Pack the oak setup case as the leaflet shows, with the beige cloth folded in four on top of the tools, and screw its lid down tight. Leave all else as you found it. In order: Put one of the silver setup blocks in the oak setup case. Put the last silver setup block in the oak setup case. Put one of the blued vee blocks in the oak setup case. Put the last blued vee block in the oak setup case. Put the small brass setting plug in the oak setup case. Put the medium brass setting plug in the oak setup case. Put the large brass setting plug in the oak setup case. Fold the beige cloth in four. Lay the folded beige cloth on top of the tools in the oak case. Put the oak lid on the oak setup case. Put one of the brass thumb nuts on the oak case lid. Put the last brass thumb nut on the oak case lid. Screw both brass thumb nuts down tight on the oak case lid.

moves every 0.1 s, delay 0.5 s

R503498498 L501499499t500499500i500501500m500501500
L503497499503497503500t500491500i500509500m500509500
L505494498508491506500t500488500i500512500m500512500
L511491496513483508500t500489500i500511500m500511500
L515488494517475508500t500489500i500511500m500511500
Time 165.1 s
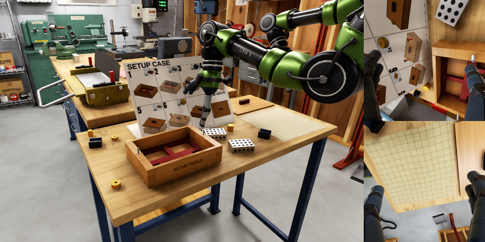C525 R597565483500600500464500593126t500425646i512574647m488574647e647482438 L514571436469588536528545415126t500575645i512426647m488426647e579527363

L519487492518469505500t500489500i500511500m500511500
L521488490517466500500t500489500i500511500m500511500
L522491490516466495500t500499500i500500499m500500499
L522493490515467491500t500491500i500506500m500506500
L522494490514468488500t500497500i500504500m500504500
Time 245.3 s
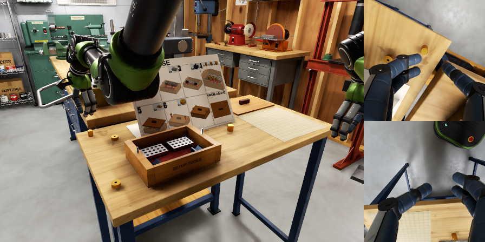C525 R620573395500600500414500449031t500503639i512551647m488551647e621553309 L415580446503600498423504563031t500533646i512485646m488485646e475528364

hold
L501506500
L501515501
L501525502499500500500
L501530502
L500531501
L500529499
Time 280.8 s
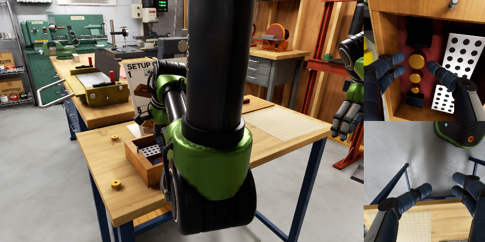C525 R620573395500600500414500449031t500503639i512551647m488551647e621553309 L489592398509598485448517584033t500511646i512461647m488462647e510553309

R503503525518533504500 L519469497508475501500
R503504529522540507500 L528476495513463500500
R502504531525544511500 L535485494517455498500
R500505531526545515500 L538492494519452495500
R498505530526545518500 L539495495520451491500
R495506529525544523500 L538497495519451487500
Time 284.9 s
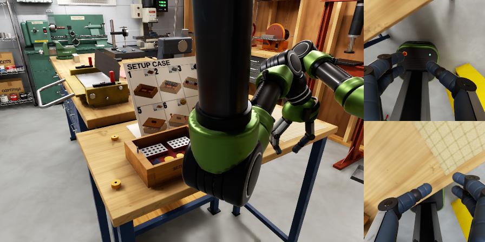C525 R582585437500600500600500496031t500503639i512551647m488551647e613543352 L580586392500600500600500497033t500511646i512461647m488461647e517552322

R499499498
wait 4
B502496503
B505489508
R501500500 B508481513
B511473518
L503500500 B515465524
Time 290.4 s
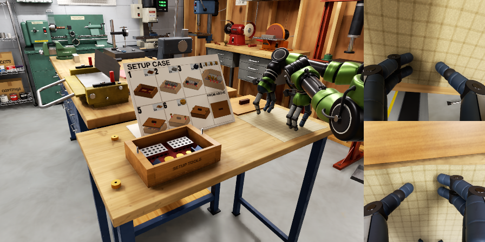C525 R596600500500600500586500551034t500477645i512528646m488528646e668543444 L619601461500600500586500551035t500526646i512474647m488474647e602552366

R500503499t500499500 L501503499
R500503499 L500503499
hold
L500503499t500500499
hold
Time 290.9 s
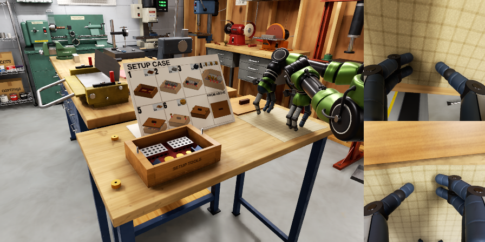C525 R596600500500600500586500550033t500475646i512525646m488525646e668543444 L619601461500600500586500551035t500526646i512474647m488474647e602552366

hold
Ri500500501m500500501
Rt500503501i500497501m500497501 Lt500497500i500504500m500504500
R501502500t500504500i500496500m500496500 Lt500496500i500505500
Rt500505500i500495500m500495500 Lm500504500
Rt500506500i500494500m500494500 Lt500496500i500504500m500504500
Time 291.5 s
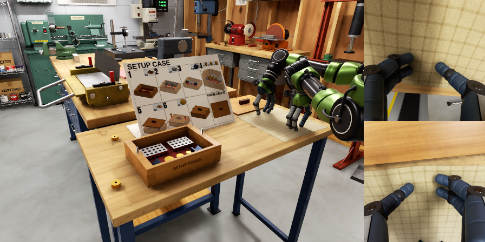C525 R596601500500600500586500551033t500475645i512525646m488525646e668543444 L619601461499600500586501551034t500526645i512475646m488475646e602552366

R501503499 Lt500496500i500504500m500504500
Rt500505500i500495500m500495500 Li500504500
Rt500505500i500495500m500495500 Lt500496501i500504501m500504501
R501502499t500505500i500495500m500495500 Lt500496501i500504501
Rt500505500i500495500m500495500 Lt500496500i500504500m500504500
R501503499t500505500i500495500m500495500 Lt500494500i500505500m500505500
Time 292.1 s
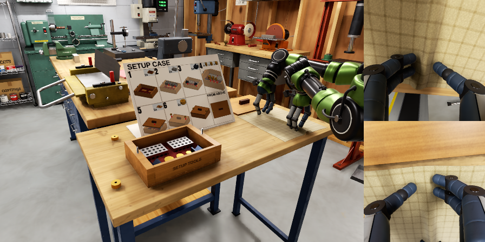C525 R596601500500600500586500551021t500481646i512519647m488519647e668543444 L619601461499600500586501551024t500521645i512480646m488480646e602552366

Rt500505500i500495500m500495500 Lt500494500i500505500m500505500
Rt500504500i500495500m500495500 Li500505500m500504500
Rt500504500i500495500m500495500 Lt500494500i500505500m500505500
Rt500504500i500496500m500495500 Lt500494500i500505500m500505500
Rt500504500i500496500m500496500 Lt500494499i500505500m500505500
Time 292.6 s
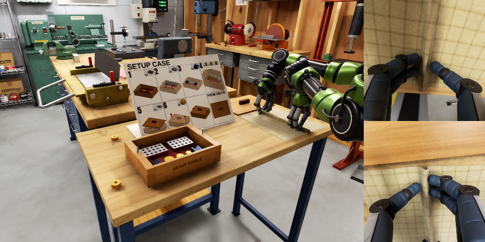C525 R596601500500600500586500551009t500487645i512513646m488513647e668543444 L619601462500600500586500551016t500518646i512485647m488484646e602552366

Rt500504500i500495500m500495500 Lt500494500i500505500m500505500
Rt500499500i500495500m500495500 Lt500494500i500505500m500505500
Ri500494500m500499500 Li500505500m500505500
Rt500504498i500497498m500496498 Lt500493499i500506499m500505500
Rt500509497i500496497m500495497 Lt500496498i500504498m500502499
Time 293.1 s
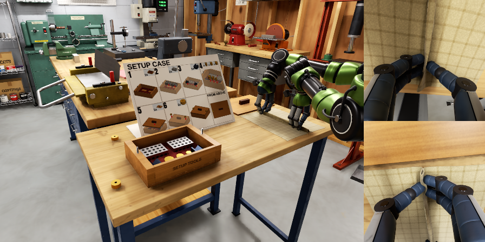C525 R596601500500600500586500551000t500493645i512507647m488507647e668543444 L619601462500600500586500551000t500510646i512492647m488492646e602552366

R500501499t500511496i500495497m500493497 L499501498t500492496i500507497m500505497
R501494499 L499496499t500488494i500510496m500508496
R501485499 L499486499t500488495
R501475499501499500500 L500474499
R501466499 L500465498
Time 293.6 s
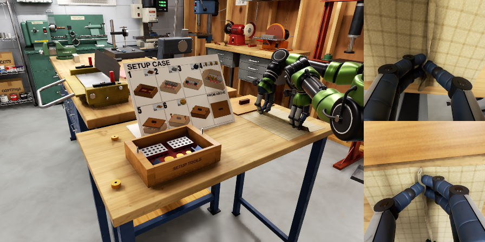C525 R596601500500600500586500550000t500492646i512505647m488506647e668543444 L619601462500600501586500551000t500508647i512494648m488495648e602552366

R501461498 L500460498499501500500
R500458499 L500458498
R500458500 L500458499
R500459500 L500459499
R500462500 L500462498
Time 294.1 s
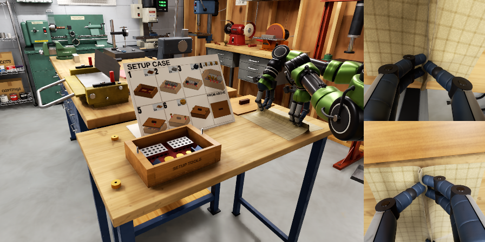C525 R596594500500600501586500551000t500493646i512505647m488506647e668543444 L618594462500600500586500551000t500507647i512494648m488495647e602552367

R500467499 L500467497
R500475499 L500474498
R501483499 L500483499
R501491499
R501496499
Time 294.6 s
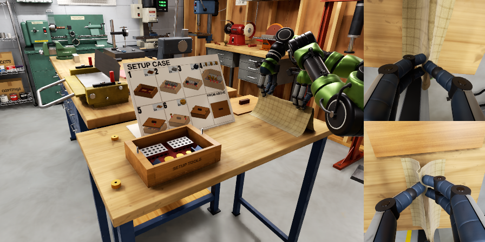C525 R596576500500600501586500551000t500493646i512505647m488506647e667542446 L618576461500600499586501551000t500507647i512494648m488495647e602551371

hold
L501499499
hold
hold
hold
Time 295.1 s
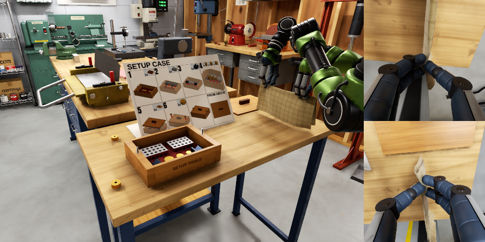C525 R596569500500600501586500551000t500493646i512505647m488506647e665541447 L618569461500600499586501551000t500507647i512494648m488495647e602551374

hold
hold
hold
hold
hold
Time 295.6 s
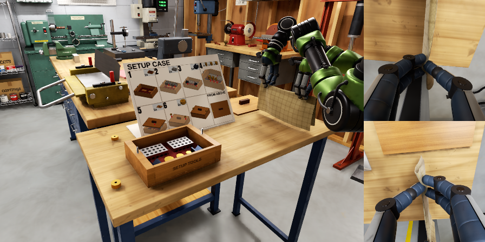C525 R596569500500600501586500551000t500493646i512505647m488506647e665541447 L618569461500600499586501551000t500507647i512494648m488495647e602551374

R501507500 L503507500501500499500
R503514501 L506515503
R508519504 L510520505
R513518507 L515520508
R518516511 L519517510
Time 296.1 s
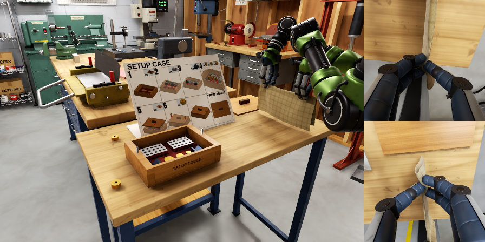C525 R596569500500600501586500551000t500493646i512505647m488506647e665541447 L618569461500600499586501551000t500507647i512494648m488495647e602551374

R522514512 L522515512
R523514512 L522514512
R522515512 L522515512
R520517511 L521516510
R519518511 L520518510
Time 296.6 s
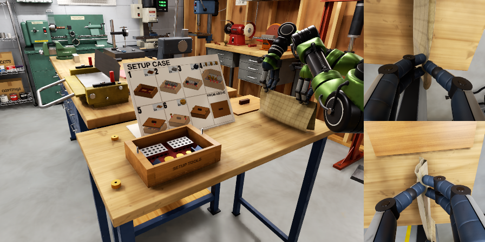C525 R600576503500600501586500551000t500493646i512505647m488506647e668542446 L623577464501600499586500551000t500507647i512494648m488495647e603551374

R519519510 L520518510501500500500
R520520510 L519519510
R519519510 L519519510
R519519510 L518520510
R517520509 L517521509
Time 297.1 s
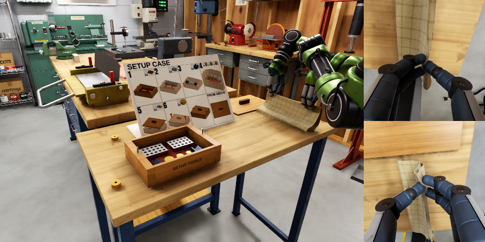C525 R608583507500600500586500551000t500493646i512505647m488506647e672543447 L631583469500600499586500551000t500507647i512494648m488495647e605550377

R515521508 L515522508
R512521507 L512521507
R510519505 L510519506
R506512503 L506512504
hold
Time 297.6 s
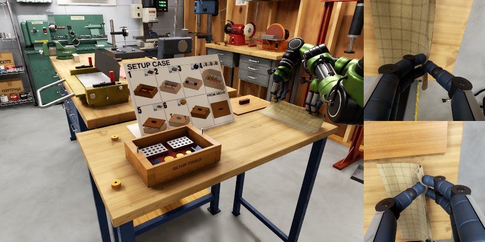C525 R616591512500600500586500551000t500493646i512505647m488506647e675544447 L639591474500600500586500551000t500507647i512494648m488495647e607549380

R500501499
hold
hold
hold
hold
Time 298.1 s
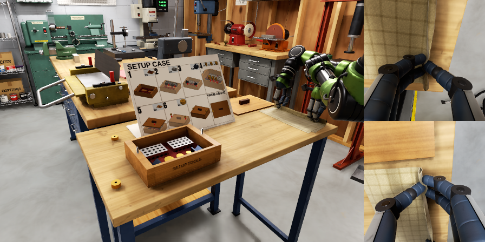C525 R621599515500600500586500551000t500493646i512505647m488506647e677544447 L644600477500600500586500551000t500507647i512494648m488495647e609548383

R499499498 L499500498
hold
hold
hold
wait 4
Rt500508496i500494497m500494497 Lt500490495i500508496m500507497
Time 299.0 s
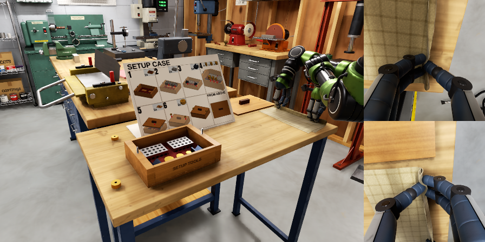C525 R621600515500600501586500551000t500493646i512505647m488506647e677545447 L644600477500600500586500551000t500507647i512494648m488495647e609548383

Rt500500499i500502499m500501499 Lt500499498i500500498m500499499
Rt500487500i500514500m500513500 Lt500512499i500487499m500486500
Rt500481500i500520500m500519500 Lt500519499i500481499m500480500
Rt500481500i500519500m500518500 Lt500519500i500481500m500481500
Rt500489500 Li500488500
Ri500505500
Rt500499500 Lt500501500
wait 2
R500496499 L500496499
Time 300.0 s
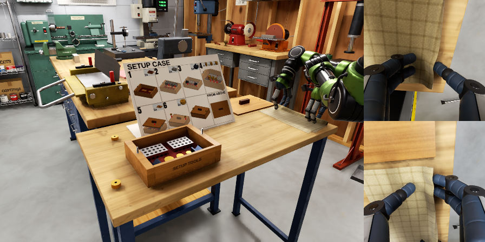C525 R621600515500600501586500551033t500474645i512524646m488524647e677545447 L644600477500600500586500551033t500526646i512476647m488476647e609548383

R500489499 L500487499
R505479500500502500500 L499479499500504500500
R517470502500509500500 L498477500500517500500
R532465505500516500500 L496481501502531500500
R547465509500525500500 L494487502507541500500
R556467511499530500500 L494492502512545499500
R561468512499533500500 L493495501515547500500
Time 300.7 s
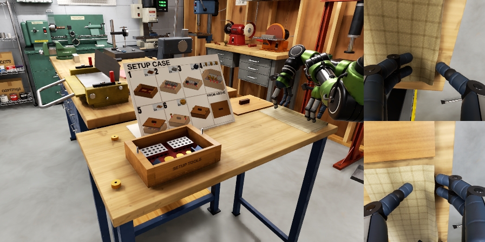C525 R621597515500600501586500551036t500473645i512526646m488526646e677545447 L644596477500600500587500550036t500527646i512474647m488474647e609548383

R560469512500533499500 L493496501518547501500
R556472511500531499500 L492497501519548504500
R549476509500527499500 L491498501521548507500
R537481507500521499500 L492498501521548510500
R525487504500514499500 L492498501522547513500
